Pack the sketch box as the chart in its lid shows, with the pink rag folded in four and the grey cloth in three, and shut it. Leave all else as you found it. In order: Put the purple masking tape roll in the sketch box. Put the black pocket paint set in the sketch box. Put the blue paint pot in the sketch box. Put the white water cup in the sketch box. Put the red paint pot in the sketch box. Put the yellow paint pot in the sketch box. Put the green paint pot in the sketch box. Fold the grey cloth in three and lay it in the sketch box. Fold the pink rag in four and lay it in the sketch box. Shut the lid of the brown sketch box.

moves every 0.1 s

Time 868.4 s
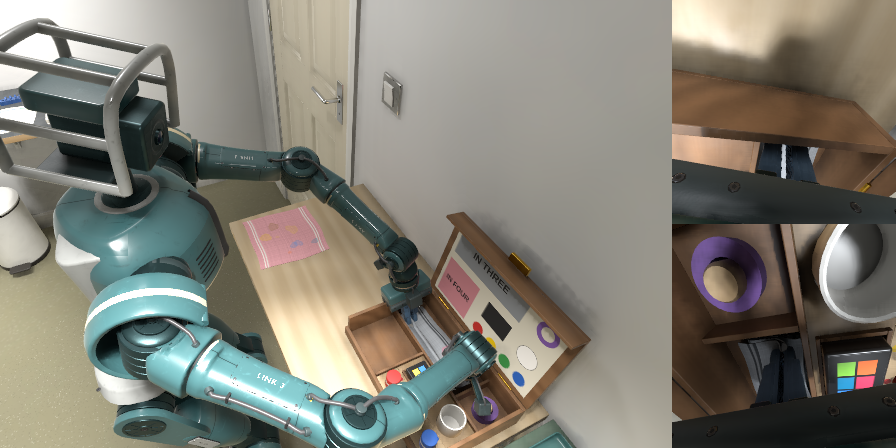C544 R565729365504597525411514457002e504653310 L546729404521597487589486543006e478650453

R500500499
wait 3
R501500500500500500514 L500500500500500500503
R501500501500500500512 L501500501500500500507
R501501501 L502500501
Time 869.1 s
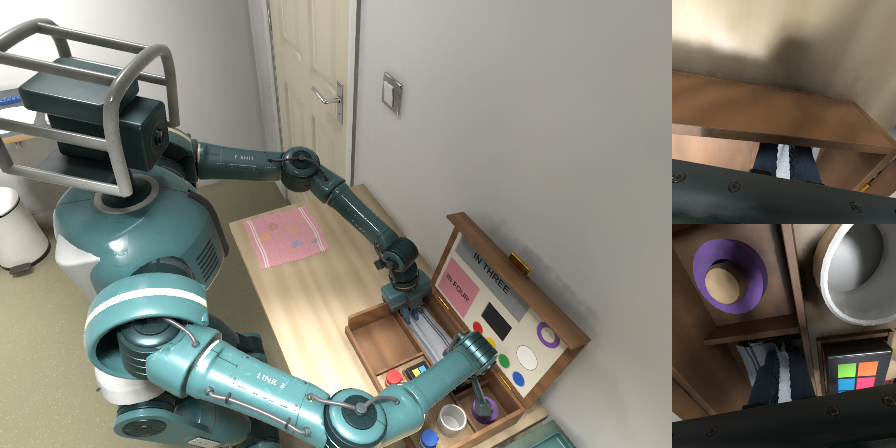C544 R565729366504597525411514457014e504653310 L546729404521597487589486543013e478650453

R502501501
L501500499
R500498501 L501498500
R500491500 L500491500
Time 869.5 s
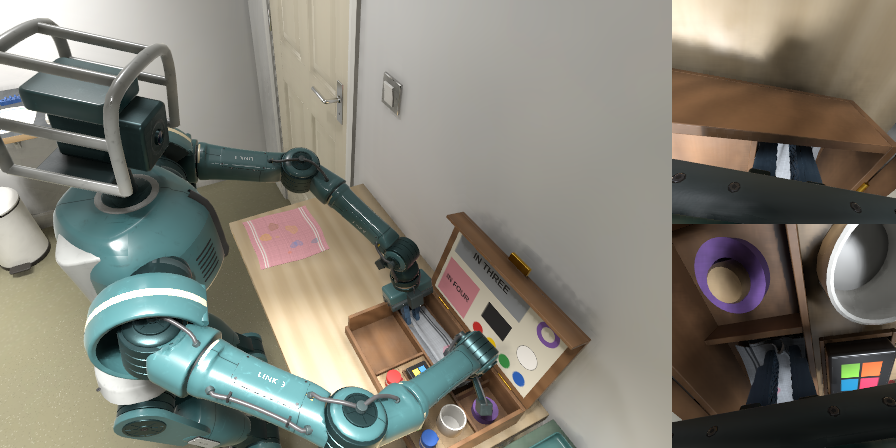C544 R565729366503597525411514457014e504653311 L547729404521597487589486543013e478650453

R500483500 L501483500
R499479500 L501479500e501485504
R499480500500501500516 L501479501500500500517e501484504
R494480505 L498476502e501481507
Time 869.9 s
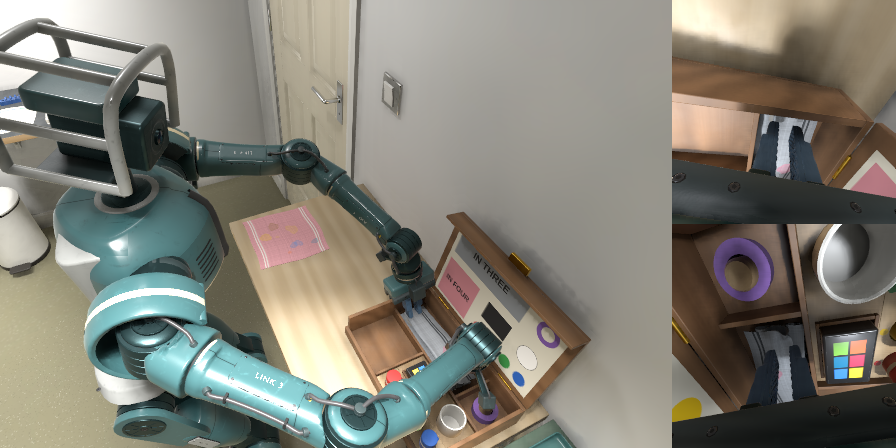C544 R565722366504597525411514458017e504649308 L547721404522597487589486543014e479644455

R487478512500500501500 L495471505
R477478523 L487464513500500501500
R469480533499500501500 L477462522499500502500
R463485538499500502500 L469467530499501502500
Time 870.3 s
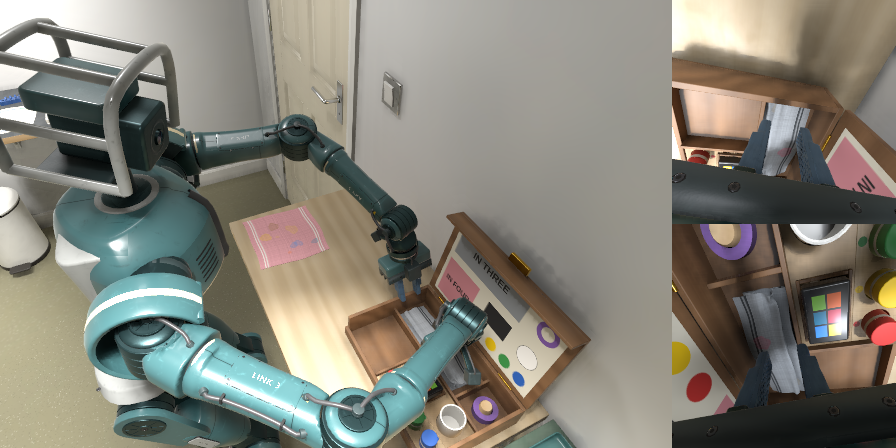C544 R556713375503597524410513458030e504645307 L542707409521597486589487543030e477633465

R461488539 L463475537499501502500
R460491538500501502500 L460484540
R461492538499501502500 L459490541499501502500
R461493540499500502500e507494521 L460496542499501503500
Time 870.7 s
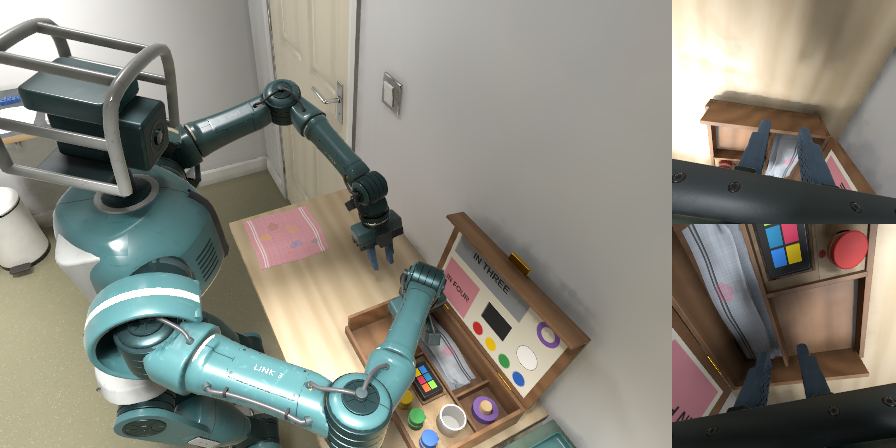C544 R539708391501597523410511459030e506642312 L525699425519597485590489542030e466624487

R462494540499500502500e507492523 L461499544
R463495539 L460500543500500502500
R463496538500501502500 L459502542500501502500
R462497540500501502500 L460503542500501503500e458500535
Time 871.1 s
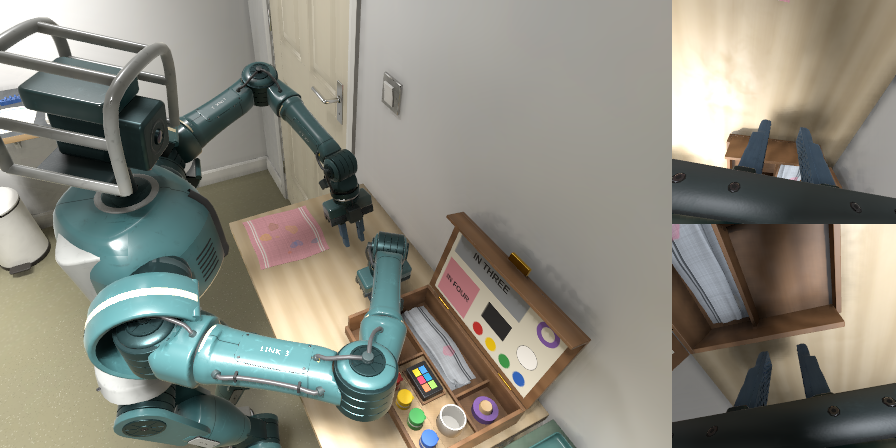C544 R523706408499598522409508459030e509640323 L508698443517597484591491542030e450622505

R461498541 L461505543e455502532
R461498541499500502500 L461506543499500502500e452506529
R461498541 L461507542499501502500
R462498541500500502500 L460508541499501502500
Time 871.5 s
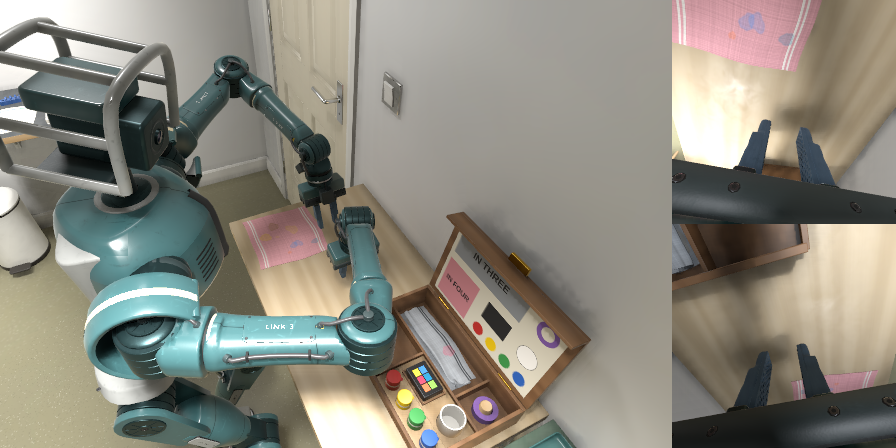C544 R507705425496598521409505459030e510640340 L492700461514597482591494541030e430625518

R463500540 L459508540500500502500
R462501540500501501500 L459509541500500503500
R461502540499501502500 L461510541
R461504540 L461513541499501502500
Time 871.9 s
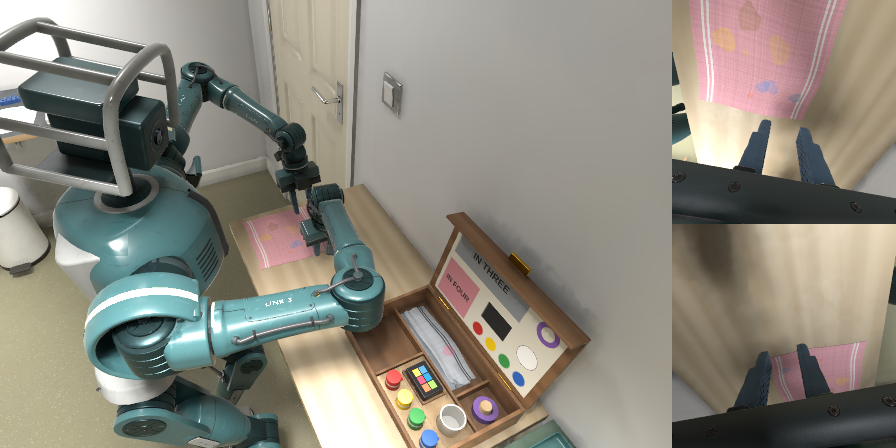C544 R490705443494598520408503460030e507641359 L475704479512598481591497541030e404632524

R461507539500500502500 L461514541500501502500
R461510538 L461514540500500502500
R464514535500501501500 L463514538500500502500
R473517526 L470514531
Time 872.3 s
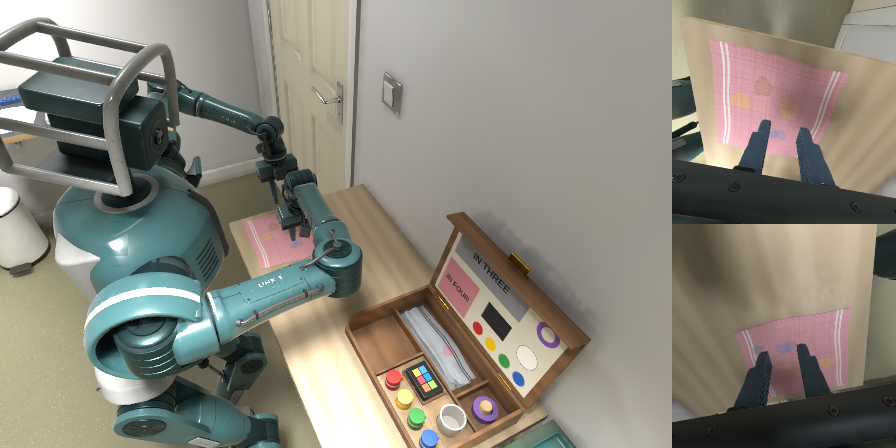C544 R474710459492598519408500461030e498645377 L458710496510598480592499540030e381641521

R483517516 L480514522500501501500
R493511507 L490509510
L497504503
hold
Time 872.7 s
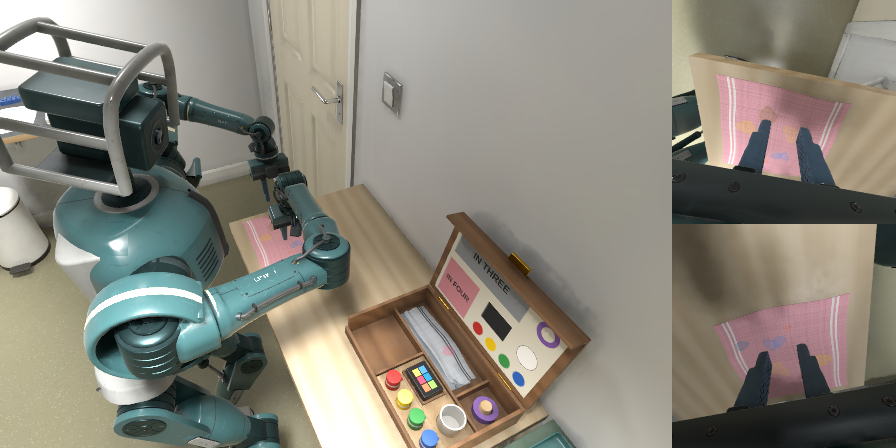C544 R469715463492598519408500461030e495648382 L452714501509598480592500539030e375643519

hold
R501509500 L501508500
R502518499 L502517499
R502527499 L502526498
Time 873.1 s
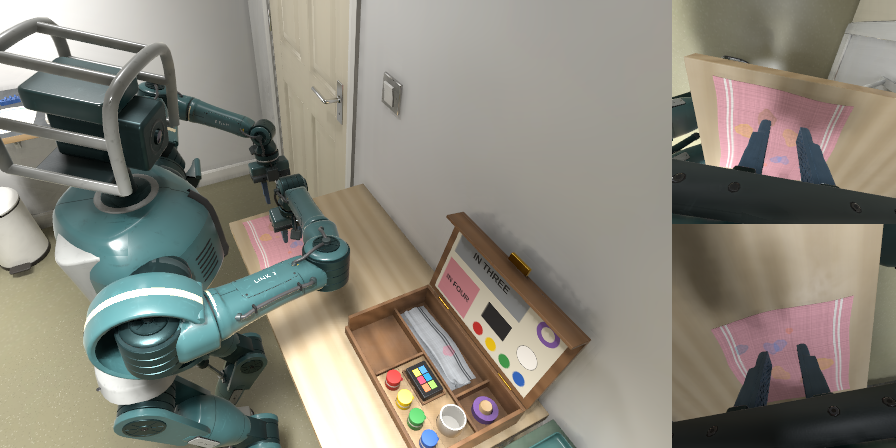C544 R470718463492598520408501461030e494650382 L453717501508598480592500539030e377642520

R502531499500500501500 L502531498500499500500
R500530499 L502530498
R501525499 L501525499
R500518499 L500517499
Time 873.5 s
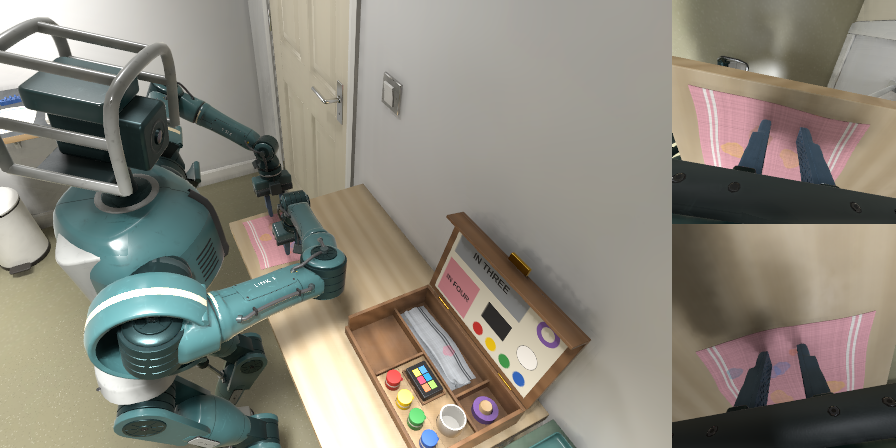C544 R470730463491598519408500461030e493656382 L454730501508598480592500540030e384641522

R500511500 L499511499
R500505500 L500505499
L500502500
hold
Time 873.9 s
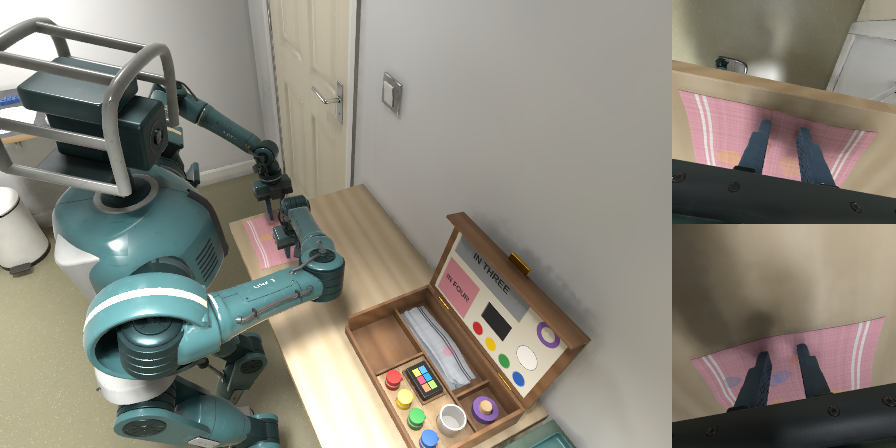C544 R470733463492598520408500461030e492658382 L453732500509598480592500540030e385641522

hold
R500503500500499500494 L500502500500500500494
L499502500
hold
R501503500499501500496 L499502500500500501495
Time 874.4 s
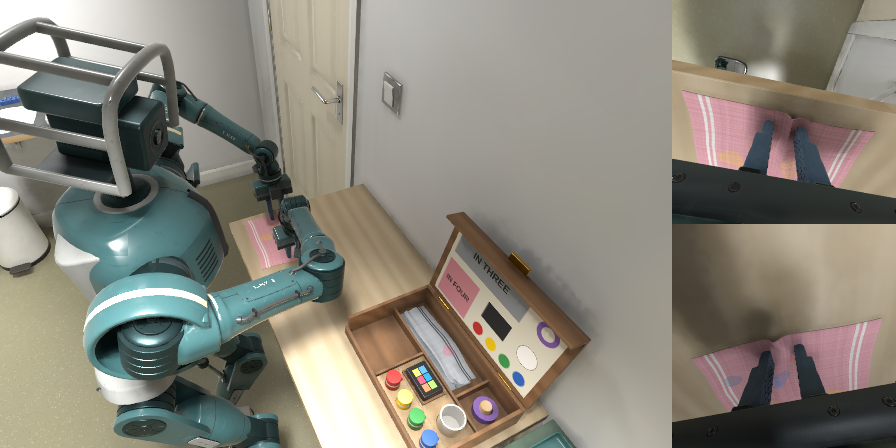C544 R470733463491598520408500460025e492658382 L453732500509598481592500540024e385641522

hold
R501503500500500500497
hold
hold
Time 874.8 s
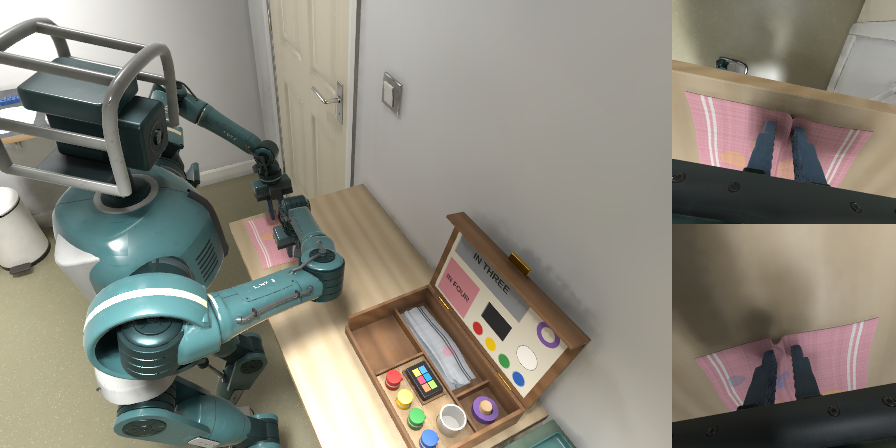C544 R470733463491598520408500461018e492658382 L453732500508598481592500540020e385641522

R500503499500500500494 L500502500500500500494
hold
R501503500499500500497 L499502500500500500496
hold
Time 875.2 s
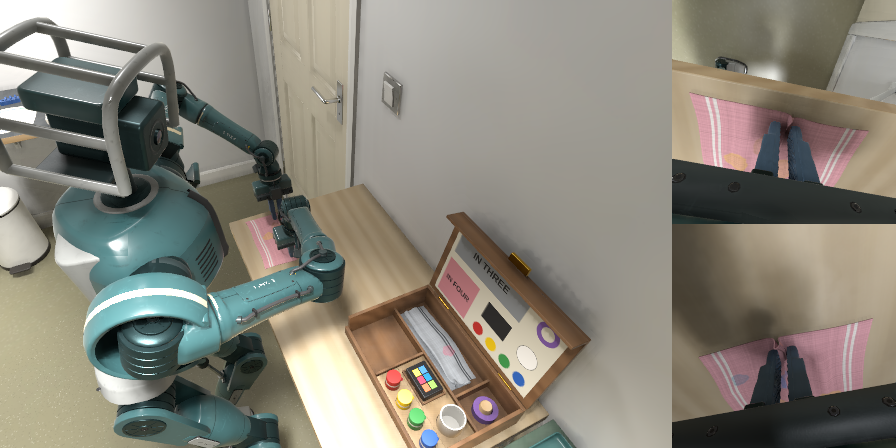C544 R470733463491598520408500461009e492658382 L453732500509598481592500540010e385641522

hold
hold
R501503499500500500497 L499502500499500500497
L499502500499500500497
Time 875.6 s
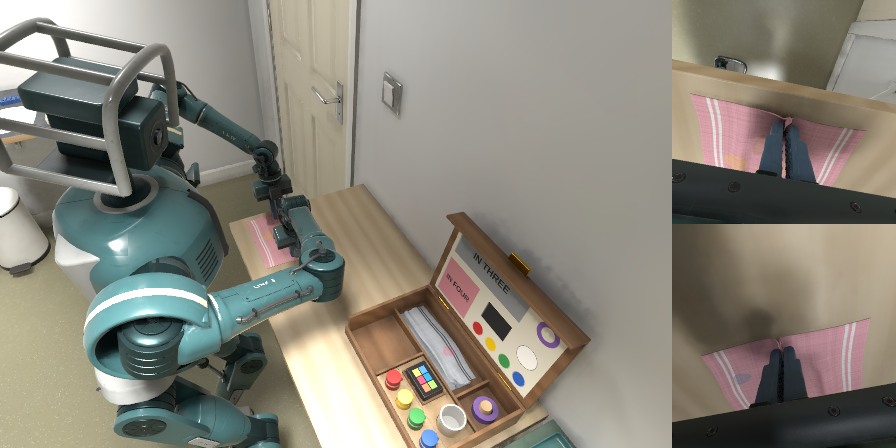C544 R470733463491598520408500461003e492658382 L453732500509598480592499540006e385641522

R500503499500500500497 L499502501500500501497
hold
hold
R500503499499500500504
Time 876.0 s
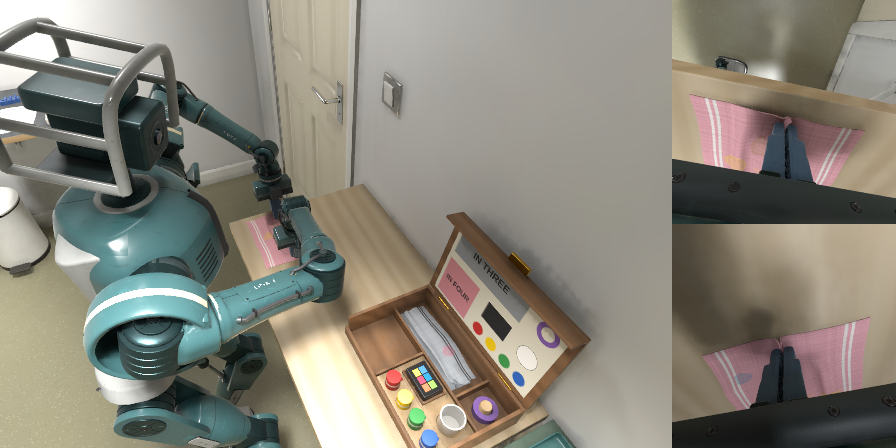C544 R470733463491598520408500461002e492658382 L454732500509598481592500540002e385641522

hold
hold
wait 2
R502491500 L500491500
R505478501 L503478500
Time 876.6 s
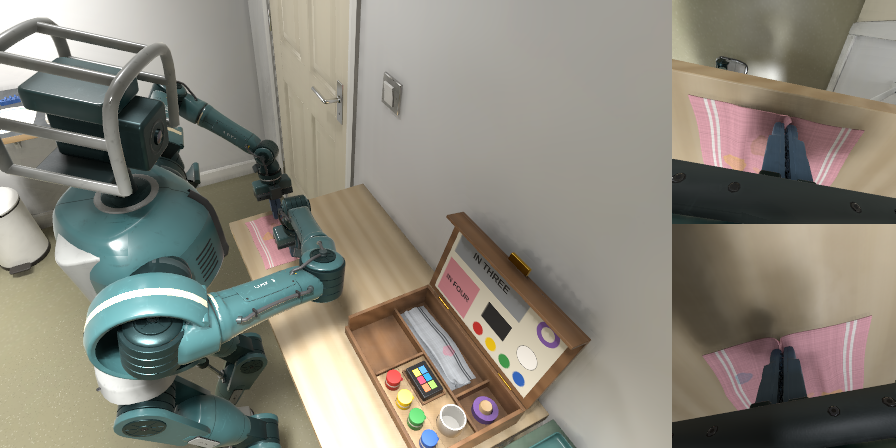C544 R470732463491598520408500461002e492657382 L453731500508598480592500540002e384641522

R512464499 L512464499
R520456496500499500500 L520457498500499500500
R530457494500498500500 L529457495
R537463493500498500500 L535463492500498500500
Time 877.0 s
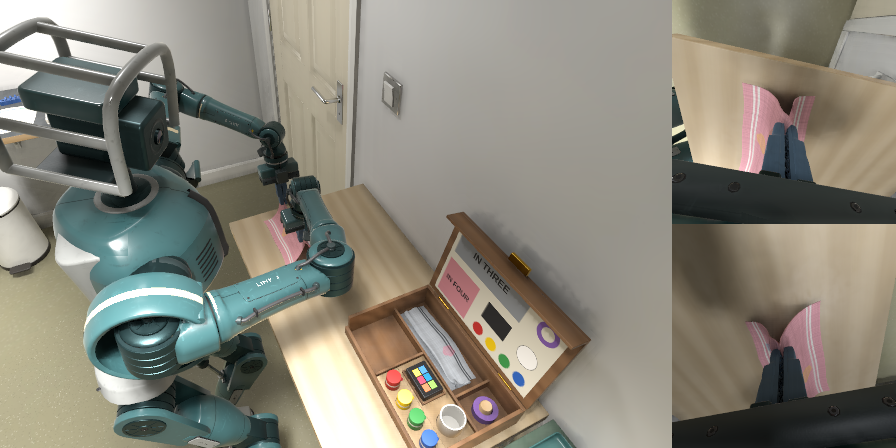C544 R479715462491598520409500459002e497648378 L461714499509598480591500541002e386640523

R544472491500498500500 L541471489
R548479488 L545478487500498500500
R550489485 L549486485
R550496483 L550494483
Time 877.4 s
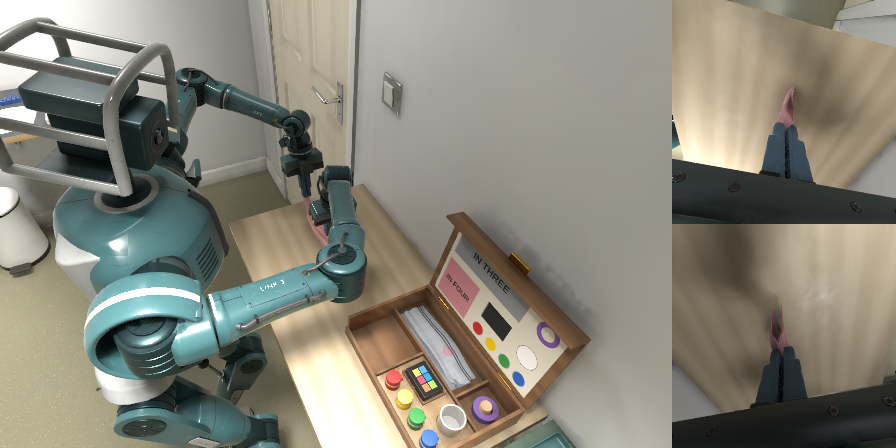C544 R498705457490598520409500458002e502644371 L480704494509598481590501543002e405635524

R550500481 L550500482
R548501481 L547502482
R539501485499500499500 L538502485
R528500489 L527502489
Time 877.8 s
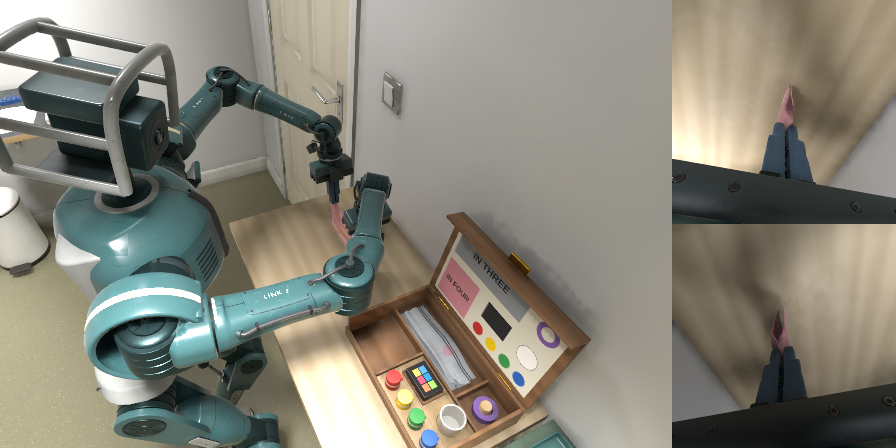C544 R518705449490598519409500458002e504644366 L500704486508598481590501543002e426633520

R514500494 L514502495
R505500498 L504501498
hold
hold
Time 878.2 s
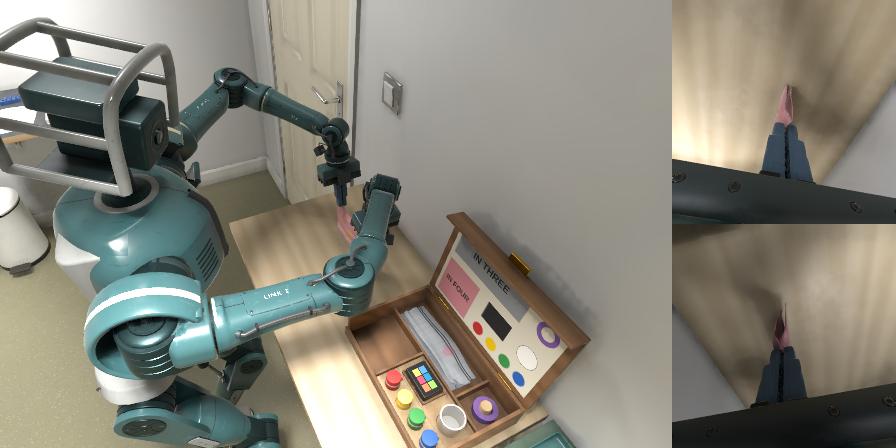C544 R522705448491598519409500458002e504644366 L503705484509598481590500543002e430633519

hold
hold
hold
hold
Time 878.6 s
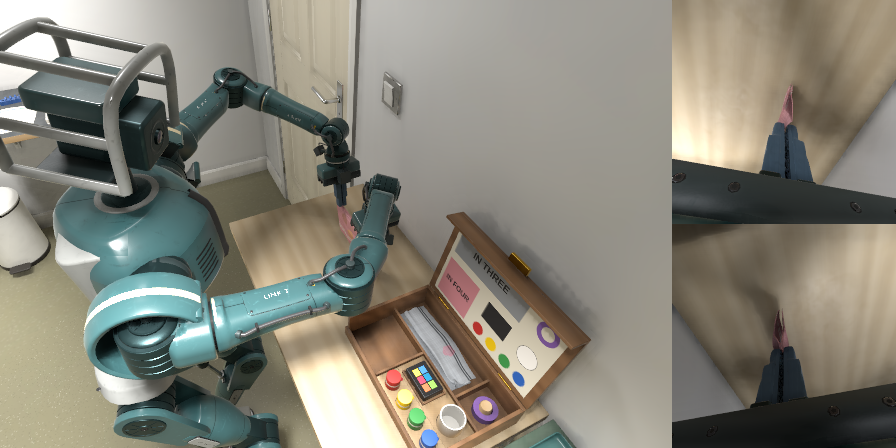C544 R522705448491598519409500458002e504644366 L503705485509598481590500543002e430633519

hold
hold
R491505496 L492506496
R482511492 L483512491
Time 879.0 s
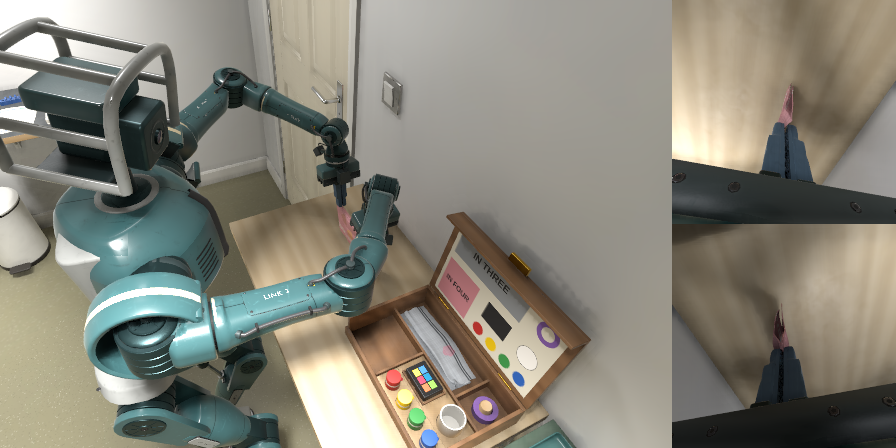C544 R520706447491598519409500458002e504645365 L502706484509598481590500543002e429633519

R475516487 L474516488
R471518486 L470518486
R468519484 L468519484
R468519483 L468519484
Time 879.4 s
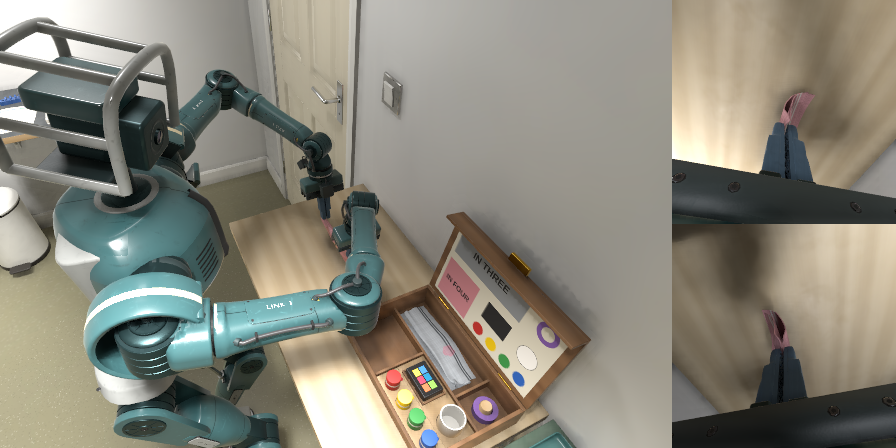C544 R508713441491598519409500458002e507647357 L490713478509598481590500543002e422636521

R471520485 L471520485
R473522487 L474522487
R475523489 L476523489
R477522490 L477522490
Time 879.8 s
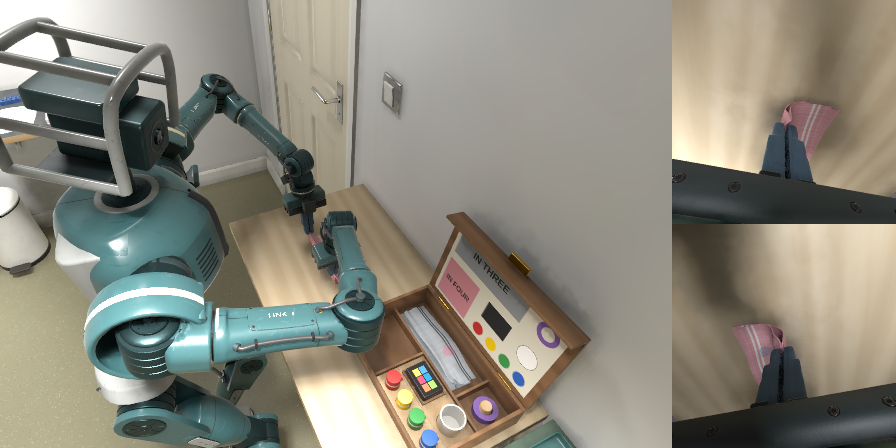C544 R497723436491598519409500458002e507651352 L478722472509598481590500543002e417639523

R479521491 L478520491
R481517493 L480516491
R483514493 L483513492e498502500
R487510494 L487510494
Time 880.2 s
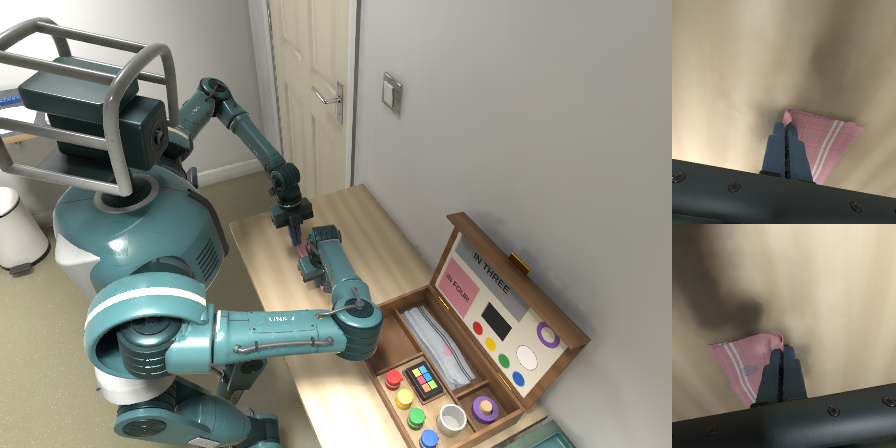C544 R488730432491598519409500458002e507655351 L470730468509598481590500543002e415642523

R492505496 L493505496
hold
R500500500 L500501500
hold
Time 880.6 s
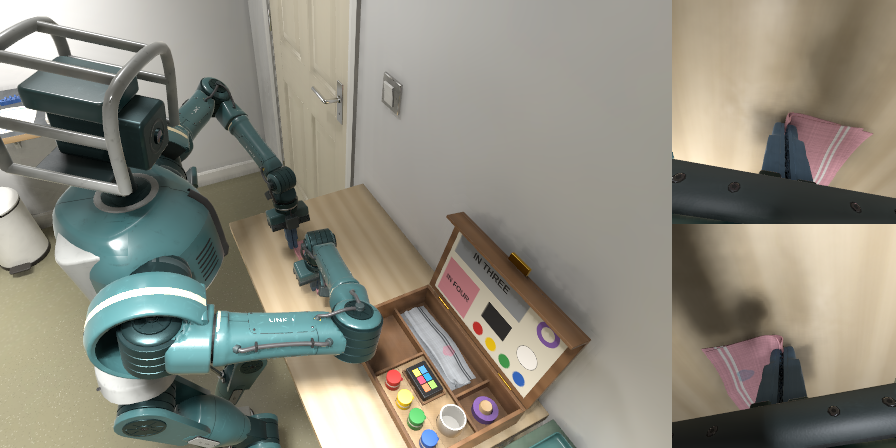C544 R486731431491598519409500458002e507656351 L468731467509598481590500543002e415642523

hold
hold
R497500499500500500515 L497500499500500500514
R495500498500500500520 L495501498500500500520
R494501496 L493501497
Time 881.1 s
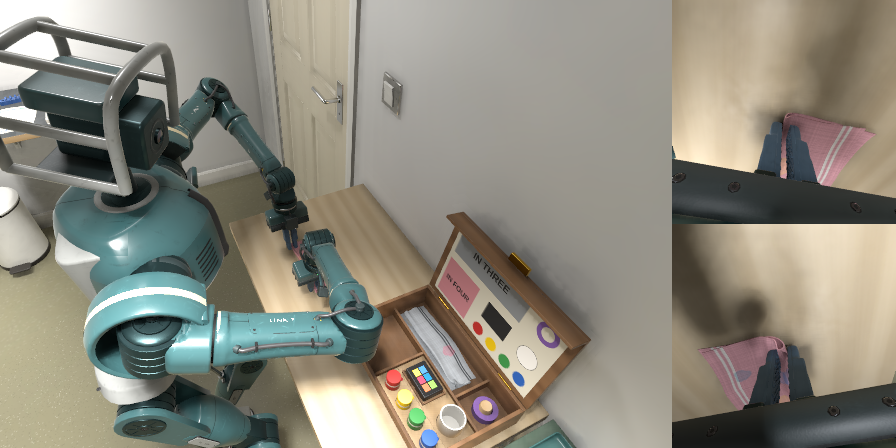C544 R485731431491598519409500458015e507656351 L467731467509598481590500543012e414642523

R494501496 L494501497
L496500498
R498498499 L499498499
R500488499 L500489500
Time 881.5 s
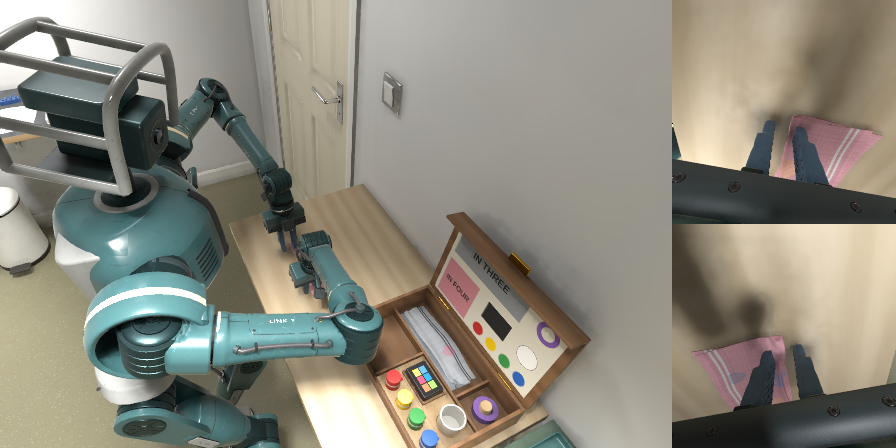C544 R483731430491598519409500458022e507656350 L465731466509598481590500543022e413642523

R501478500500499500500 L500478501500501500540
R500475504500493500500 L499466505501506500540
R500478507499487500524 L497460512503512501540
R500483510498480499500 L496461523504518502540
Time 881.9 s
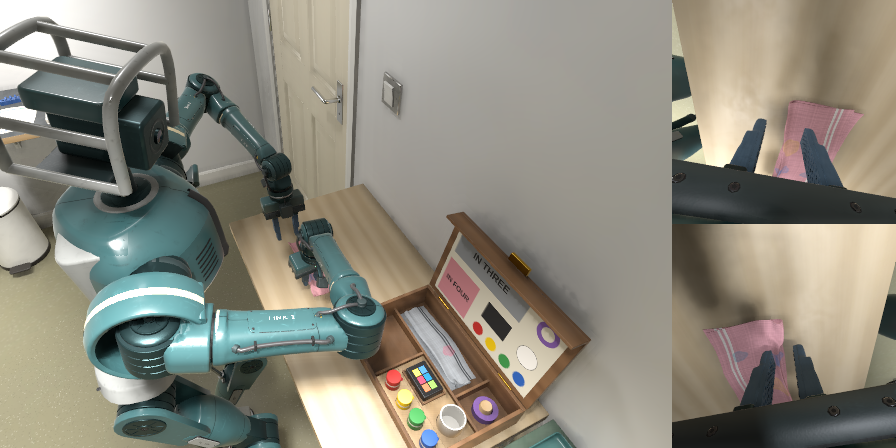C544 R484722431490598518414500449026e508651351 L465718469507598482594499535045e407639524

R501488510497475498500 L496465534505523502535
R501491511497473497500 L496468541506525501500
R502492512498473497500 L497469542506525501500
R502492513498473497500 L497468541506525501500
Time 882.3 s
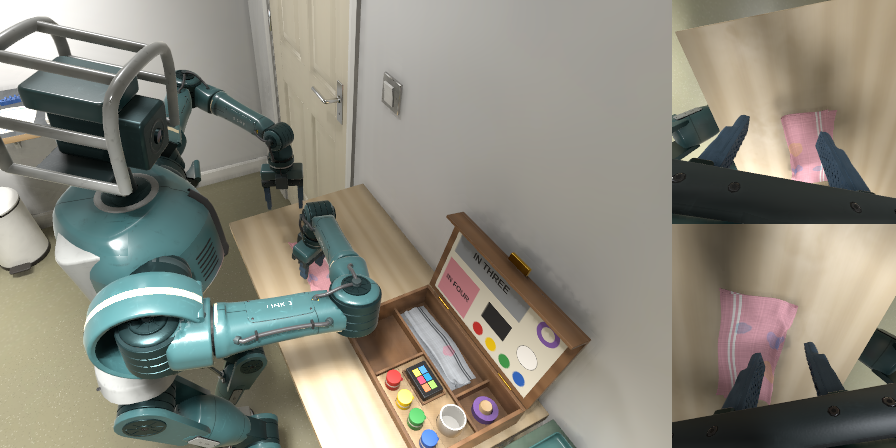C544 R484718436488599509439500421046e506648359 L463703484501599489600499501080e397637524

R502492513498473497500 L498466539506525500500
R502493513498472496500 L498466538506524499500
R502495514499472496500 L498467535506522499500
R502496515499473497500 L498472528505516499500
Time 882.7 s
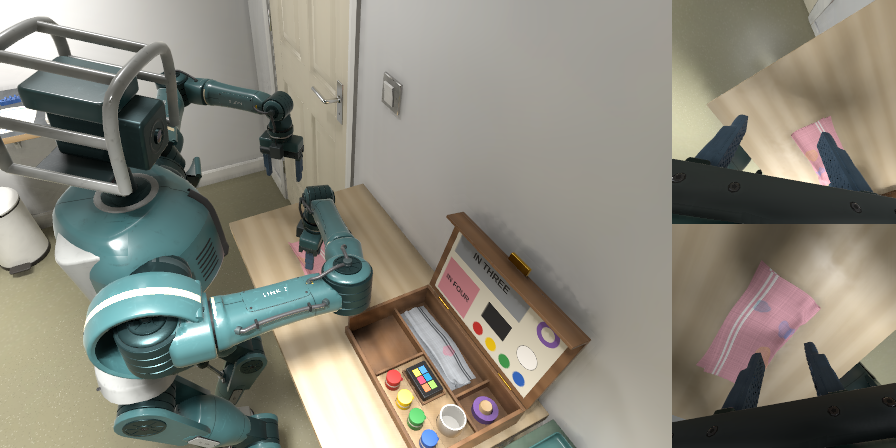C544 R485715442491600502476500403046e503645368 L462689501499600497594500467080e390636523

R502496515500473497500 L499479520503509499500
R502496515500473496500 L500488511501504500500
R502497515501473496500
R502498515501473496500
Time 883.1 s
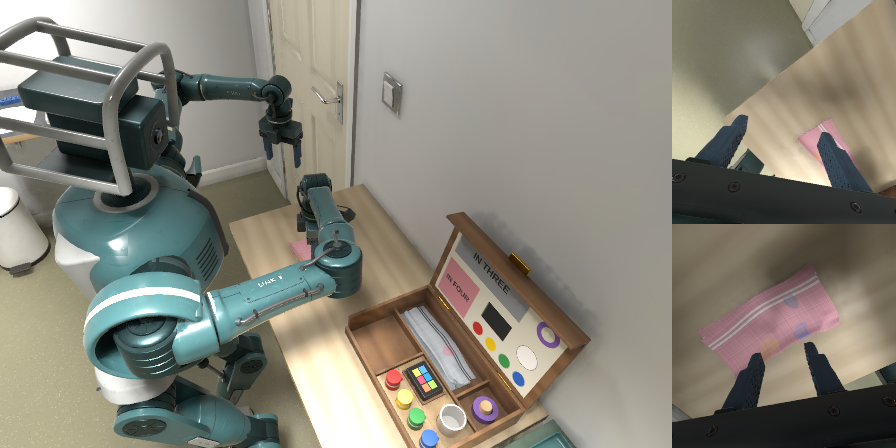C544 R485713449496600499516500401046e499644375 L461683506500600499591500458080e389636523

R503501515501475496500
R502506512501482497500
R501510509501490499500
R500508505
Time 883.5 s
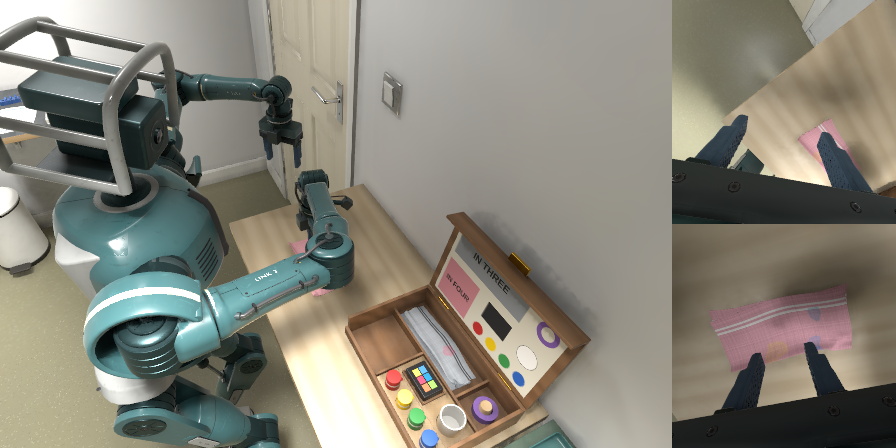C544 R486715454499600500542500409046e496645380 L461683506500600499591500459080e389636523

R500503502500499500500
hold
hold
R501509500
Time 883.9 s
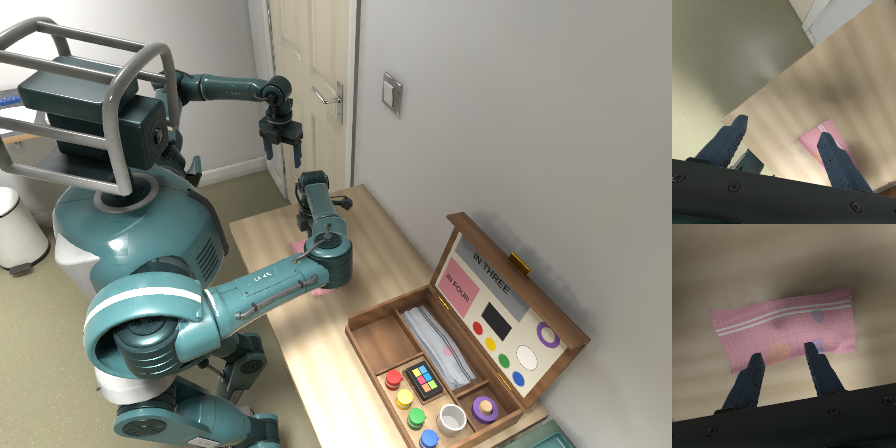C544 R485716454499600500543500410046e496646381 L461683506500600499591500459080e389636523

R501518499
R501526499
R501529499
R501527499
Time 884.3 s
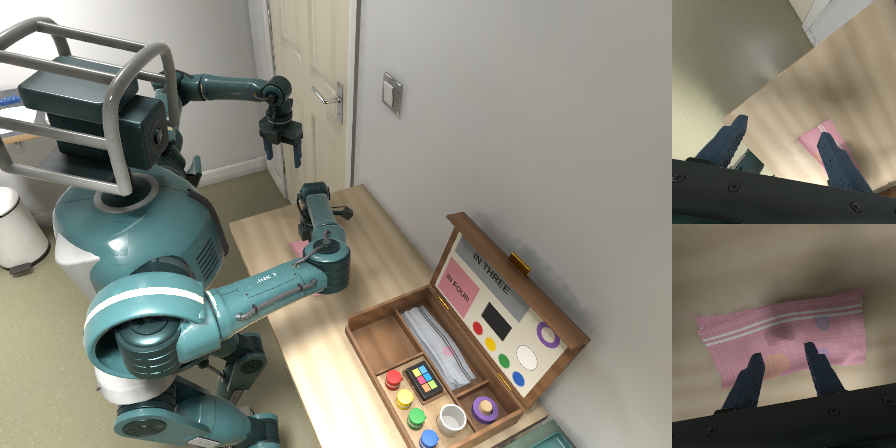C544 R486726454499600500543500410046e494651381 L461683506500600499591500459080e389636523

R500521499
R500514500
R500510500
hold
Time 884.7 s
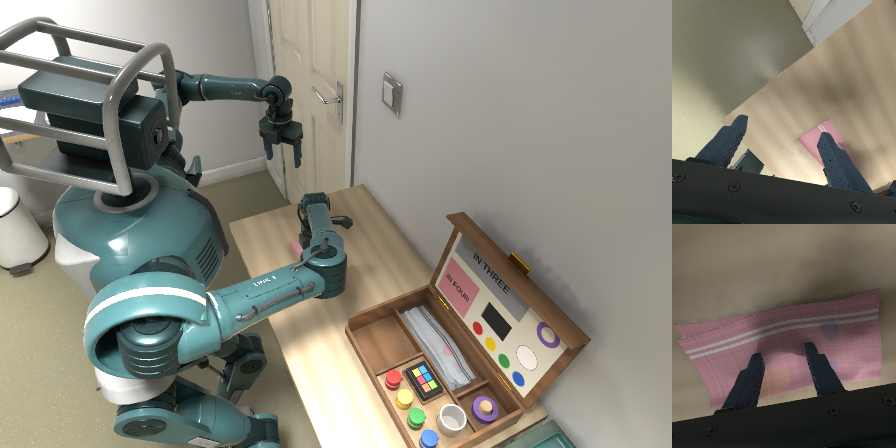C544 R486733454499600500543500410046e493655382 L461683506500600499591500459080e389636523

R500502500
hold
hold
R500501500500500500494 L500500500
hold
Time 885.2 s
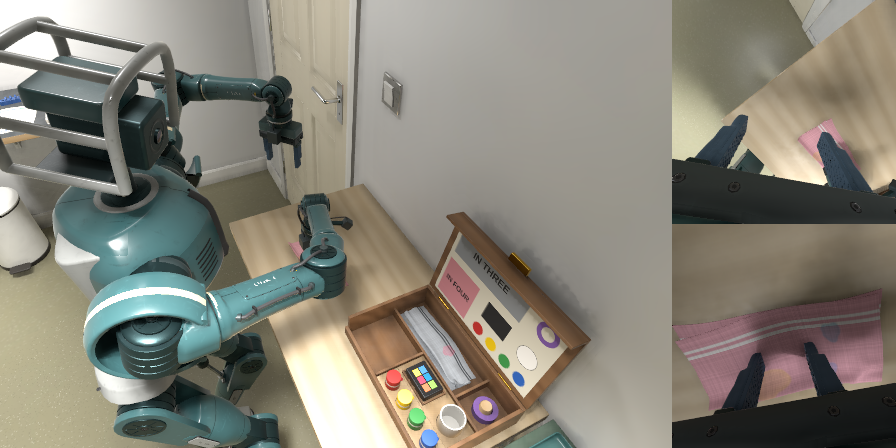C544 R486733454500600500543500410042e493655382 L461683506500600499591500459080e389636523

hold
R500501500500500500494
hold
hold
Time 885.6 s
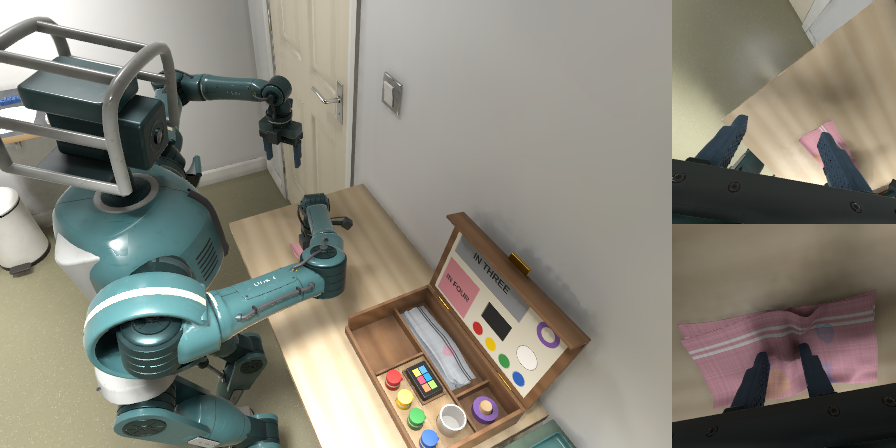C544 R486733454500600500543500410035e493655382 L461683506500600499591500459080e389636523

R500502500500500500494
hold
R500501500500500500494
hold
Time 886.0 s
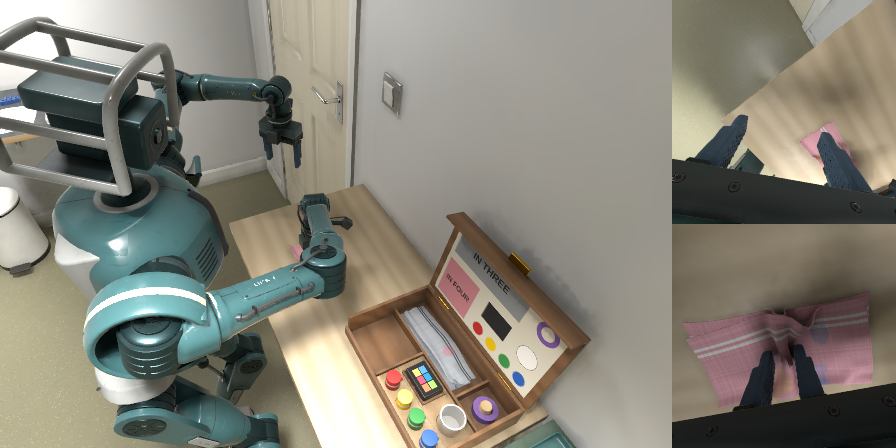C544 R486733454500600500543500410023e493655382 L461683506500600499591500459080e389636523

hold
hold
R500502500500500500494
hold
R500501500500500500494
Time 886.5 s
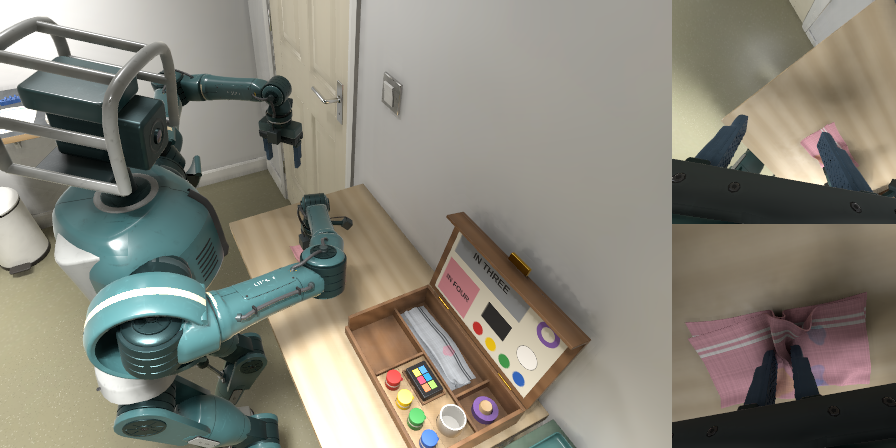C544 R486733454500600500543500410013e493655382 L461683506500600499591500459080e389636523

hold
hold
hold
R500502500500500500496
hold
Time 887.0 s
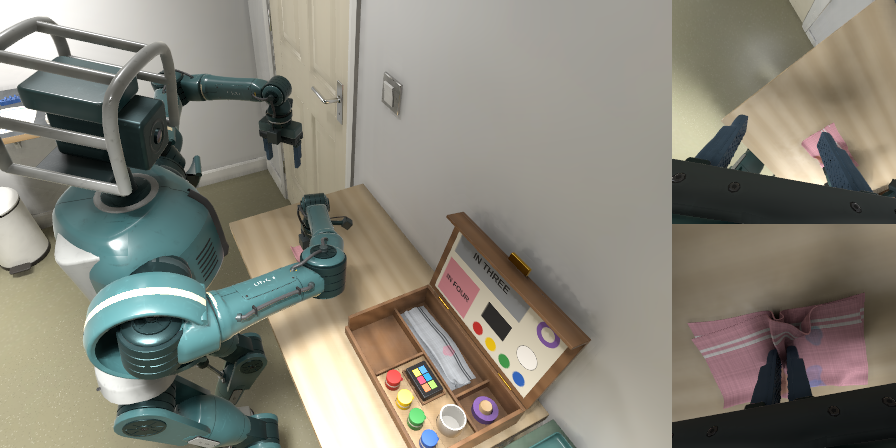C544 R486733454500600500543500410009e493655382 L461683506500600499591500459080e389636523

R500502499500500500497
hold
hold
hold
R500490500
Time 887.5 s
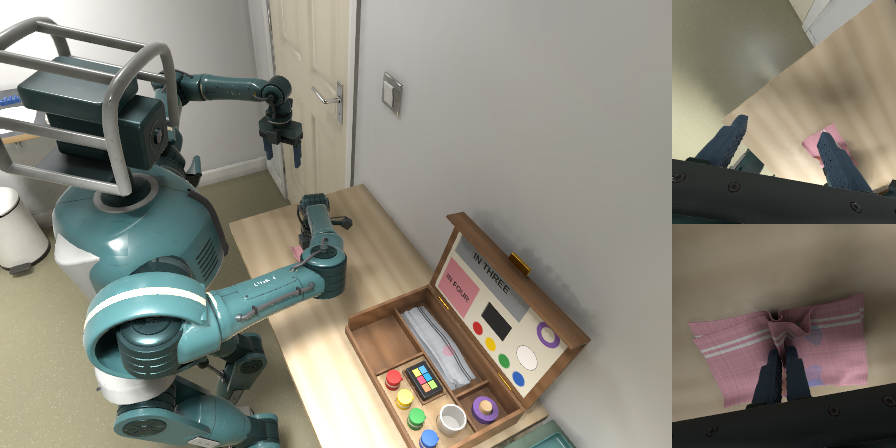C544 R486733454500600500543500410007e493655382 L461683506500600499591500459080e389636523

R501477499
R503462498
R506454493
R515457483500500501497
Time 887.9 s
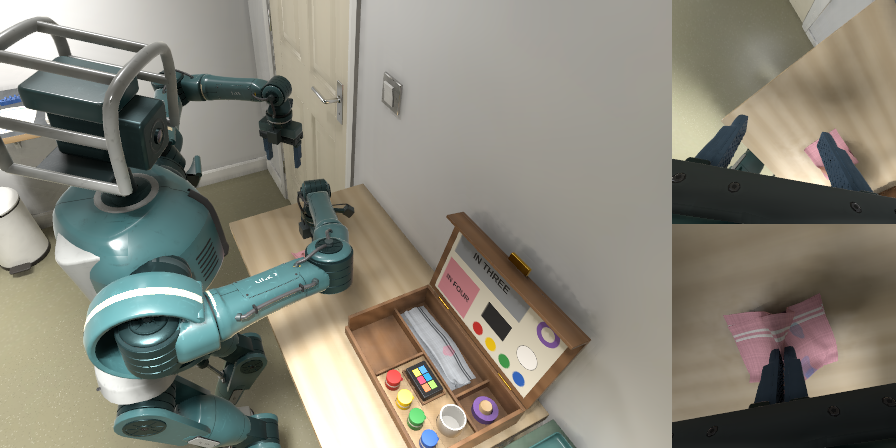C544 R487719453500600500543500410004e497647379 L461683506500600499591500459080e389636523

R524468473
R531479466
R533486462499500500500
R534489460499500500504
